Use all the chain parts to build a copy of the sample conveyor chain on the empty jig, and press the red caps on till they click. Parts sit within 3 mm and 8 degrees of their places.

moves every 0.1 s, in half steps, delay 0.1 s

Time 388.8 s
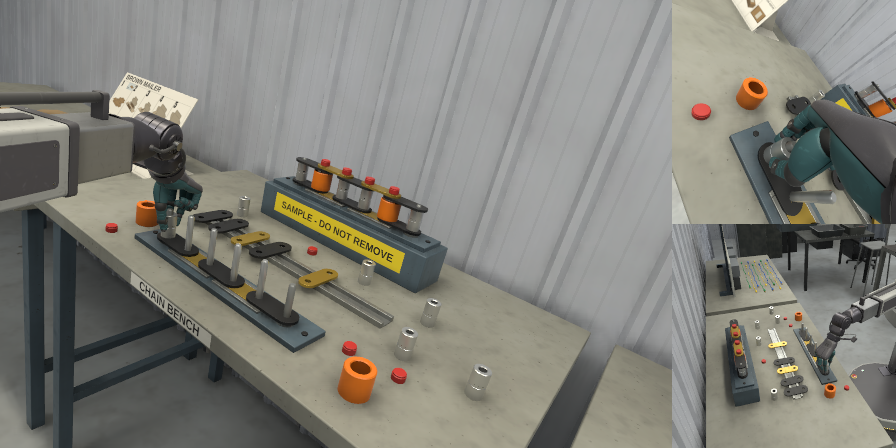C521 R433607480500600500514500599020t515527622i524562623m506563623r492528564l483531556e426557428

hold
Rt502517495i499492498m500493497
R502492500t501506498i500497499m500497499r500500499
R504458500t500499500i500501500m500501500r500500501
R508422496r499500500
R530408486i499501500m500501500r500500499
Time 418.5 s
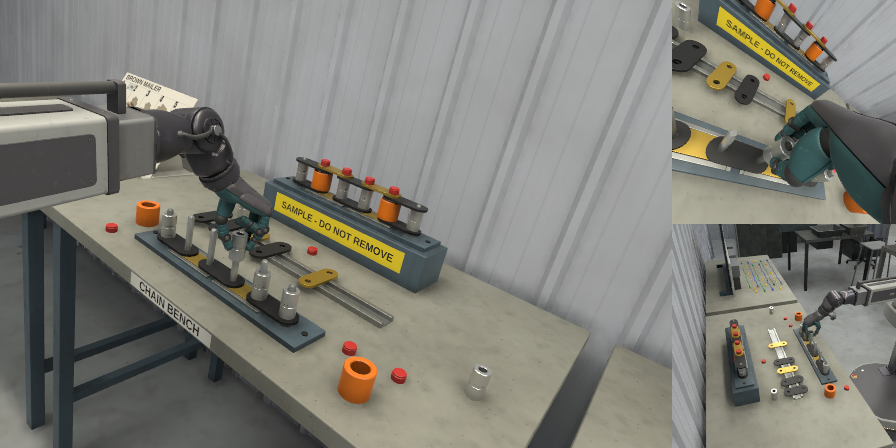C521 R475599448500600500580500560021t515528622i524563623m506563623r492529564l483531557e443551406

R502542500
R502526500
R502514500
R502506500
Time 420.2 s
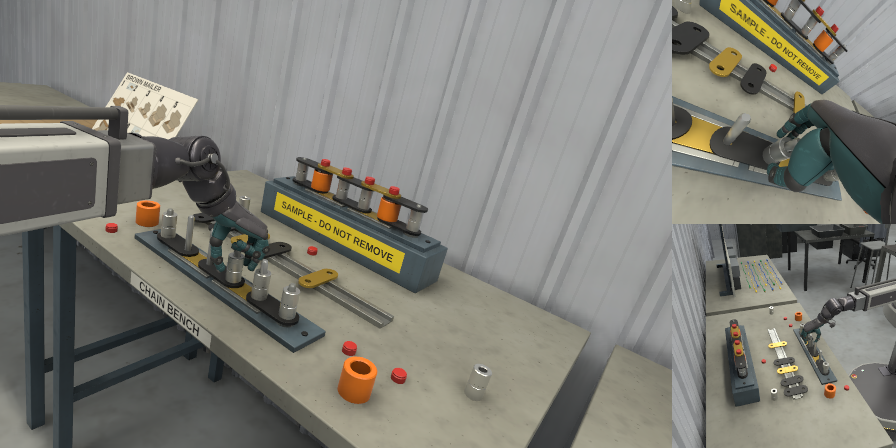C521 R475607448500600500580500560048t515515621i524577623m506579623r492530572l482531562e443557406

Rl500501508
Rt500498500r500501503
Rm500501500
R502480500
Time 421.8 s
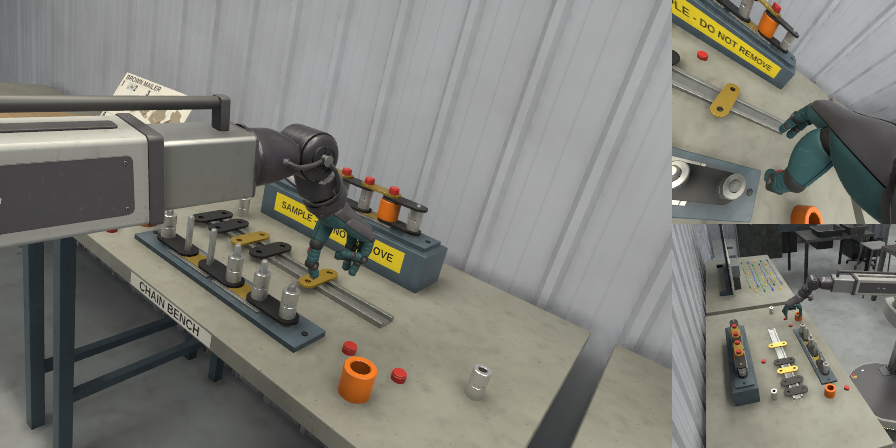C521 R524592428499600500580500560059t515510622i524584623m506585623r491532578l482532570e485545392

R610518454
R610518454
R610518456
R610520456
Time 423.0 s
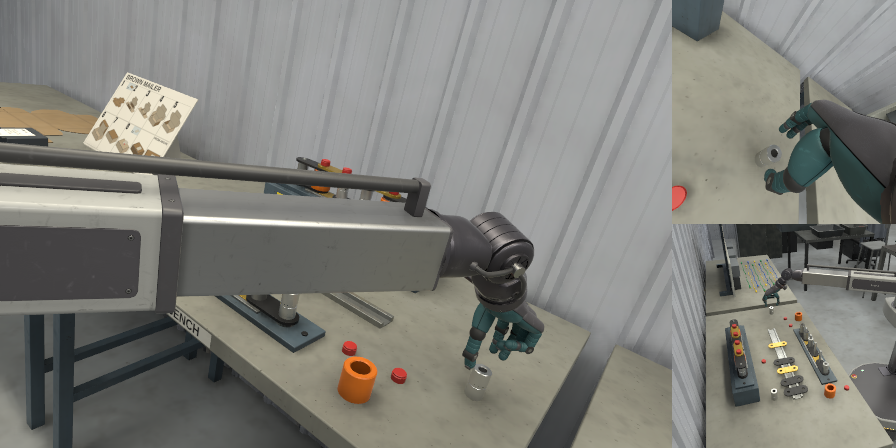C521 R581602404500600500580500560059t515510622i524584623m506585623r491532578l482532570e538552374

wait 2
R500500500
hold
R498500500
hold
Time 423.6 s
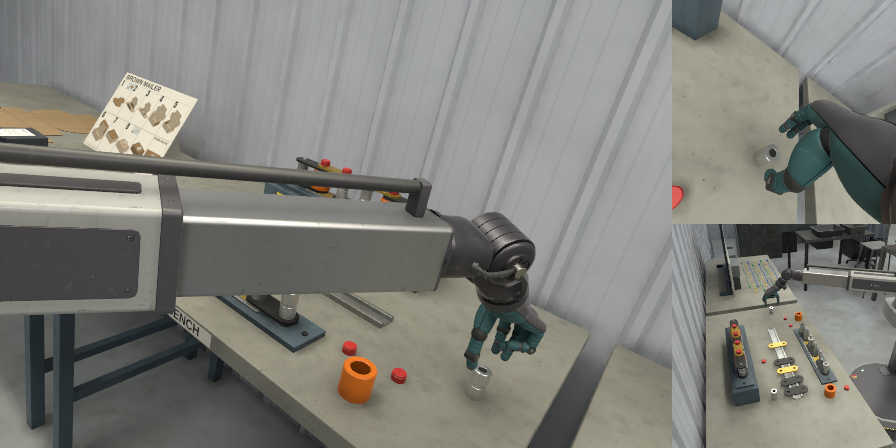C521 R580602404500600500580500560059t515510622i524584623m506585623r491532578l482532570e537552374

hold
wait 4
R502526502t500502500i500495500m500496500
R502550504t500506500i500492500m500493500
R504554504t500509500i500489500m500490500
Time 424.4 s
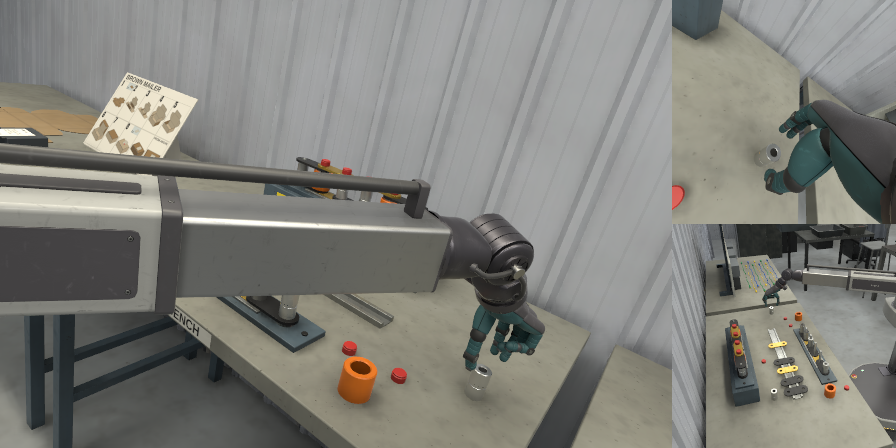C521 R580606404500600500580500560056t515511622i524582623m506583623r491532578l482532570e537557374

R504544502t500510500i500489500m500489500
R502526500t500508500i500489500m500489500
Rt500506500i500489500m500489500
Rt500505500i500495500m500494500
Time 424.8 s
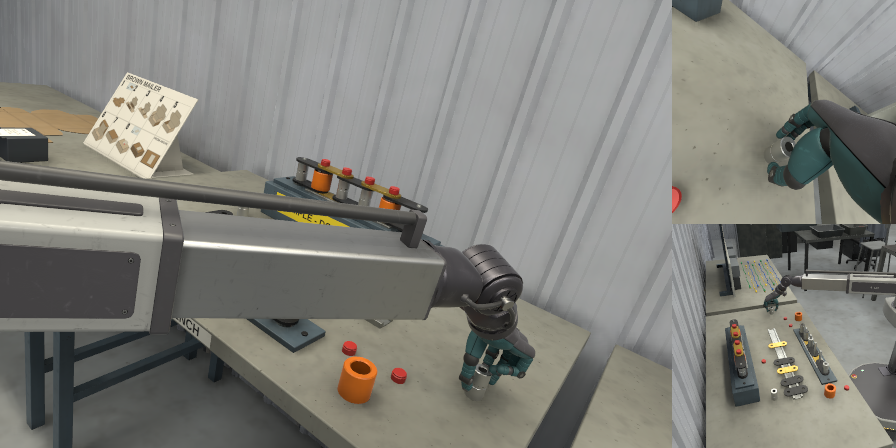C521 R581613404500600500580500560033t515522622i524568623m506570623r491532578l482532570e538562375

Rt500506500i500495500m500494500
Rt500508500
Rt500501500m500498500
Rt501507498i499495499m500495498r500499498l501500499
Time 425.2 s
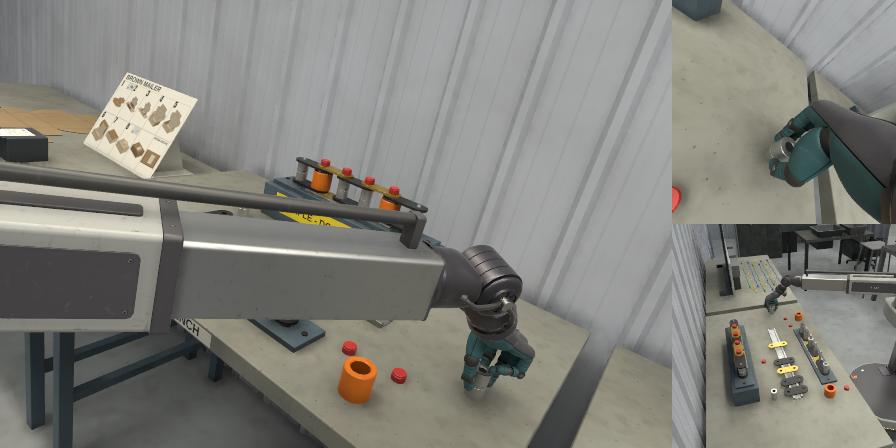C521 R581613404500600500580500560024t515526623i524564623m506565624r491532578l482532570e538562375

Rt502515495i498491498m499491496r500499496l501499496
Rt503521492i498489497m499489494l502499496
Rm499490495r500499496l502499496
Rt502521493i498488497m500488496r500499496l502500496
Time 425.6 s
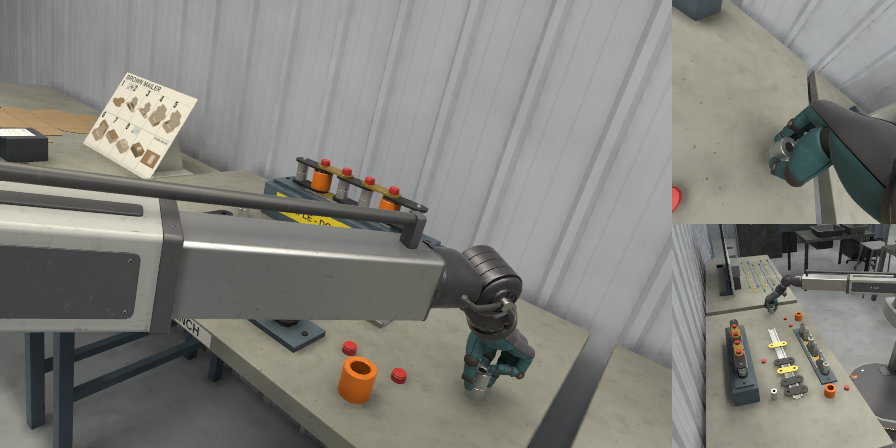C521 R581613404500600500580500560021t515527621i524562623m506563622r492531575l483531566e538562374

Rr500499496l501499496
R496498504r500499496l501499496
R472490514r500499496l500499496
R444482526
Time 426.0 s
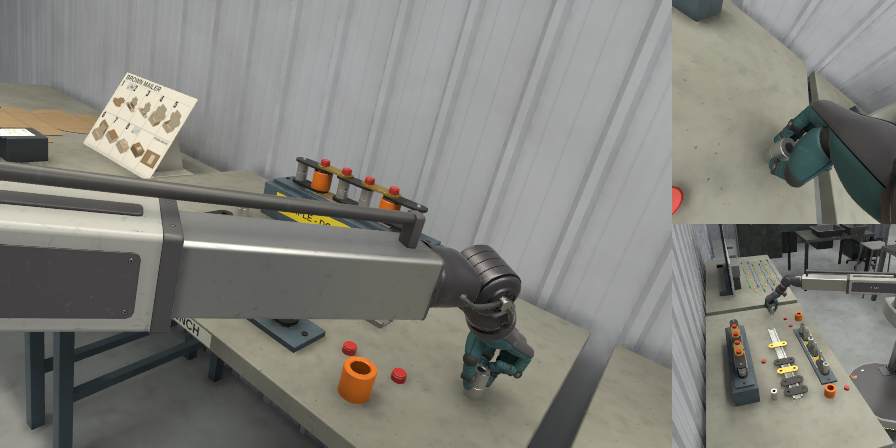C521 R578613406500600500580500560021t515526622i524561623m506562623r492529570l484530561e536562375

R420474536r500499496
R406470544i498490497r500499496l500501498
R400468546
R398466546r500500496
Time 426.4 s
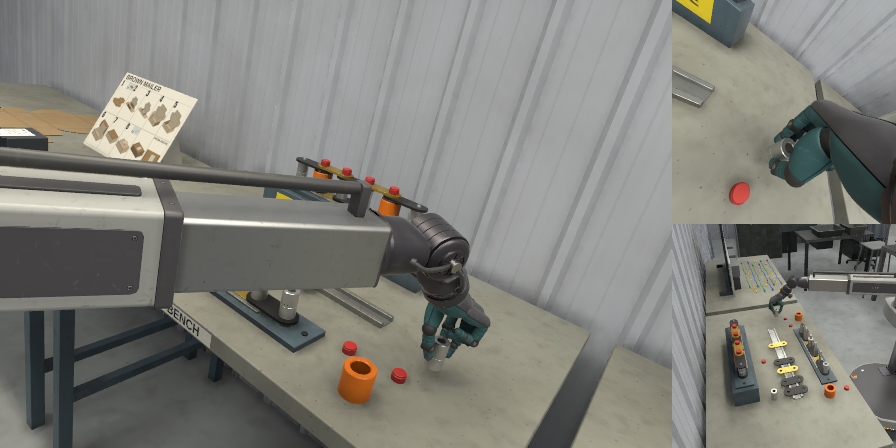C521 R559607414500600500580499560021t515526622i524561623m506562623r492528567l483530558e517557382

R398466548
R396468548
R398468548
R398468548
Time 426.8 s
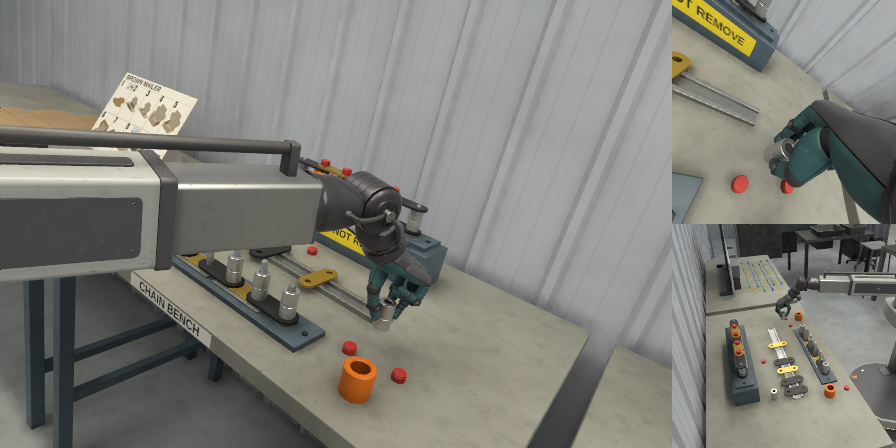C521 R536599425501600500580499560021t515526622i524561623m506562623r492528565l483531557e496551390

R398468548498500502500
R400468546
R400468548
R398468548
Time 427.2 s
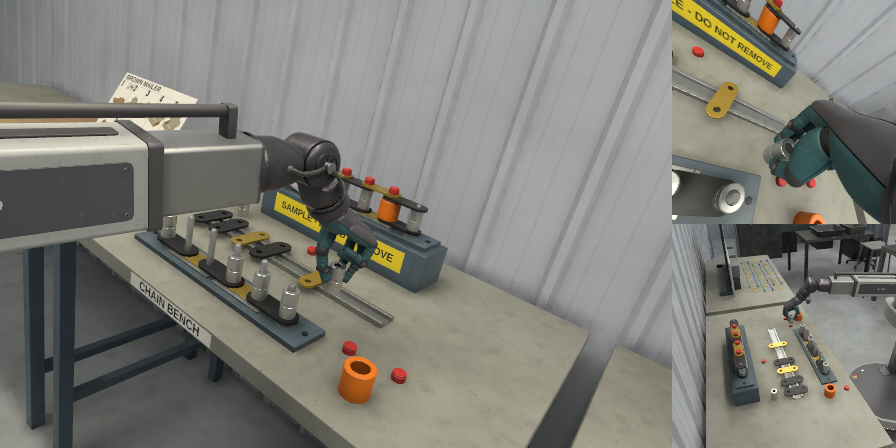C521 R514593435500600499580500560021t515526622i524561623m506562623r492528565l483531557e476545398

R398466548
R396468548
R398468548
R398468548
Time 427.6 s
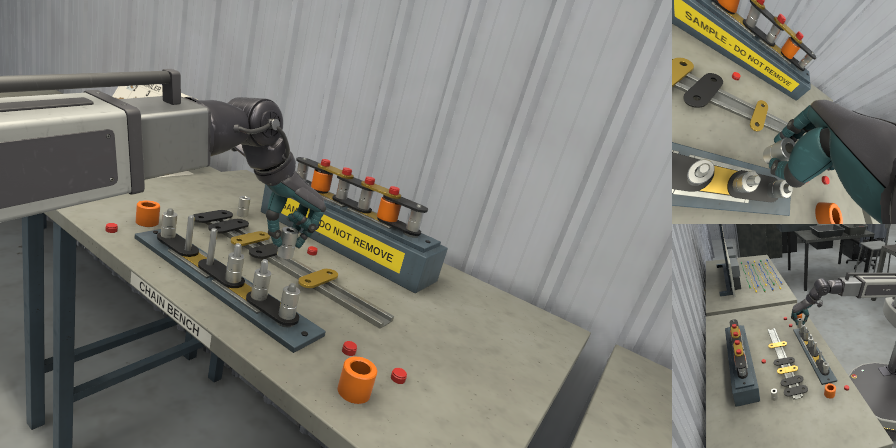C521 R491586445501600499580500560021t515526622i524561623m506562623r492528565l483531557e457539406

R400468546t501522492r500501498l501500500
R402470546
R408482544
R420496538
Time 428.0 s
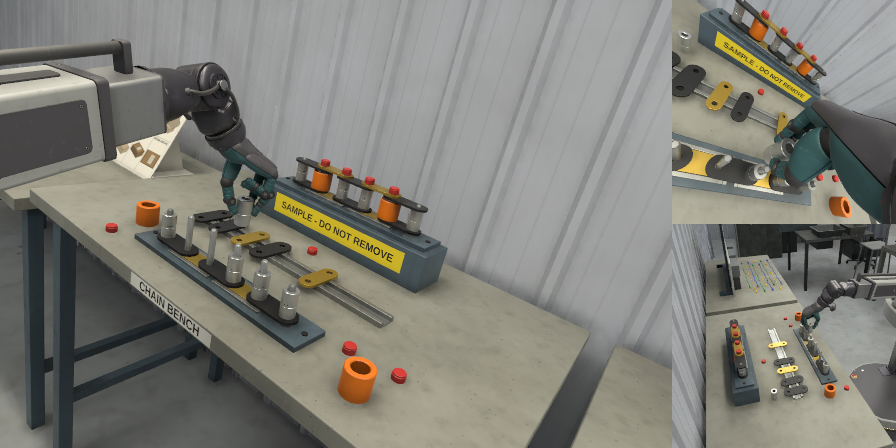C521 R469580455501600500580500560021t514526622i524561623m506562623r492529564l483531556e439535414

R446522524
R472540514
R492530506
hold
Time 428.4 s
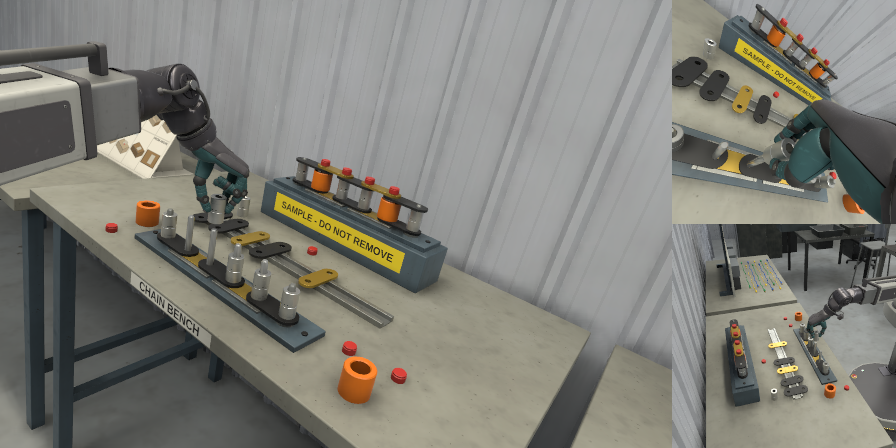C521 R461586459500600499580500560021t514526622i524561623m506562623r492529564l483531556e432539417

hold
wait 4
R504498498
hold
hold
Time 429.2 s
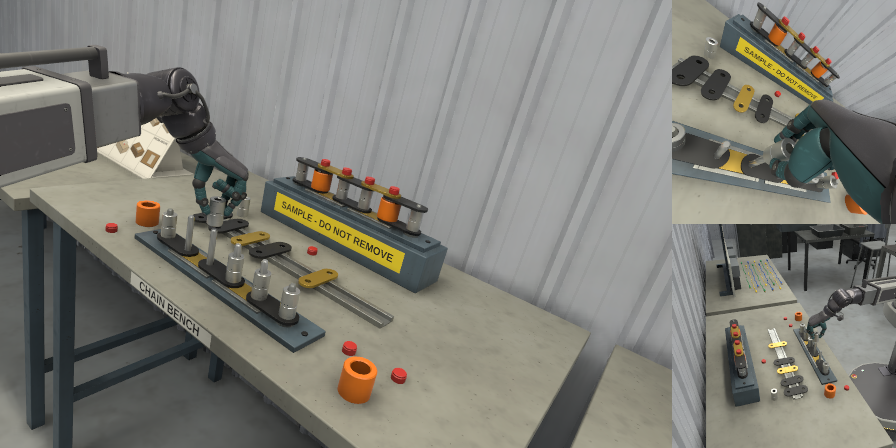C521 R461586459500600500580500560021t514526622i524561623m506562623r492529564l483531556e433539416

hold
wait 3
R504508502
R504518502
R504522500
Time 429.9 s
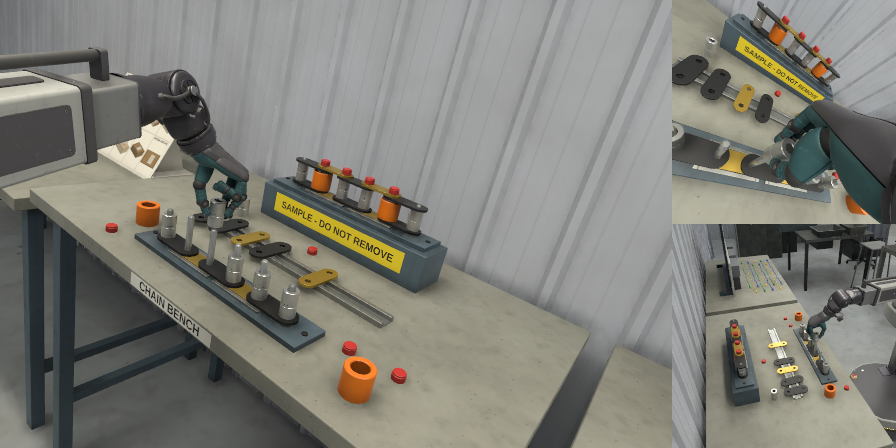C521 R461588459500600500580500560021t514526622i524561623m506562623r492529564l483531556e433541417

R502524498
R502530500
R502536500
R502546500
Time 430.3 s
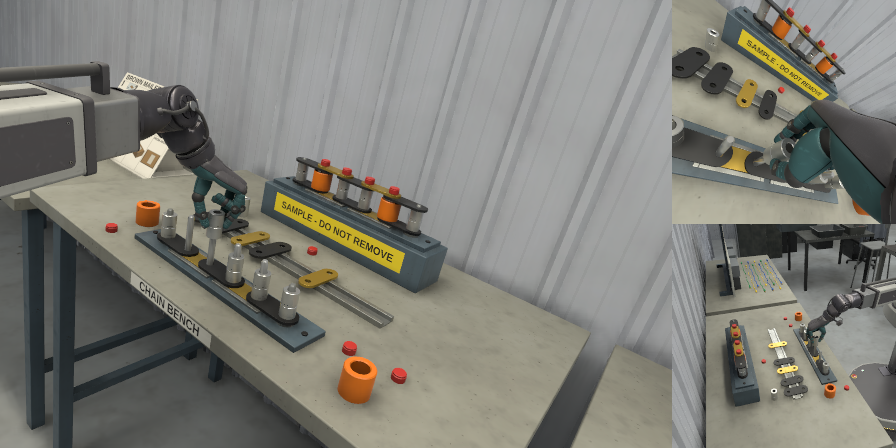C521 R461595459500600499580501560021t514526622i524560622m506562623r492529564l483531556e433547417

R504550500
R504548498t503523492i499492498
R502540498
R502528500
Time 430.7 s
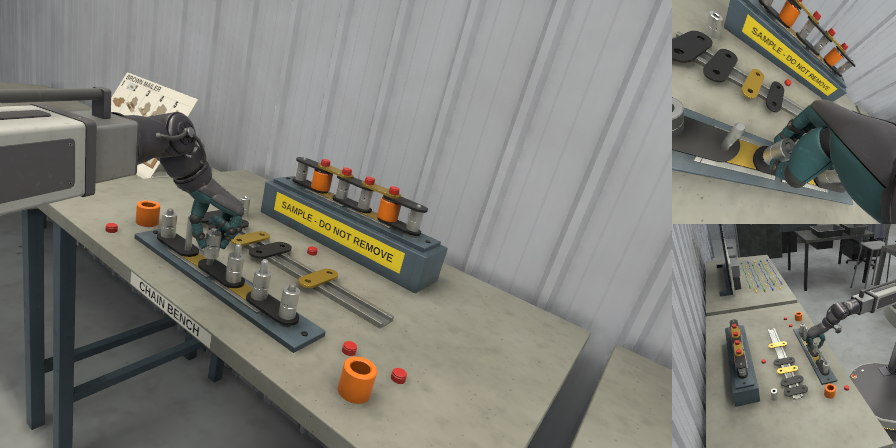C521 R461605459500600499580500560020t514526622i524560622m506562623r492529564l483531556e433555416

R502516500
hold
hold
Rt503517494i498494498m500492496
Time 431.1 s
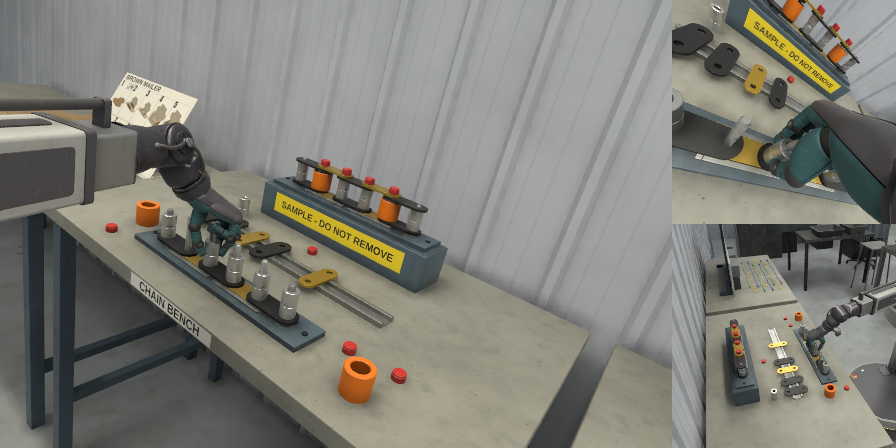C521 R461607459500600500580500560020t514526622i525560622m506562623r492529564l483531556e433557416

R504494500t501506499i499498500m500497499r500500499
R504468500t500499500i500501500m500501500r500499500
R502438500r499500500
R502420498i500501500m500501500r500501500
